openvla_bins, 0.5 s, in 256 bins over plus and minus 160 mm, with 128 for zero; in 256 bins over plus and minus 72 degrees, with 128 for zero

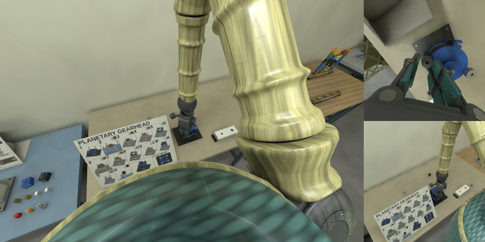R 23 55 786, 0 59 81, 41 -74 54, 28. Base. Head -21 53. Camera 792, 0 -60 -80

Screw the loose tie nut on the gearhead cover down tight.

117 118 135 128 128 128 62 128 128 128 128 128
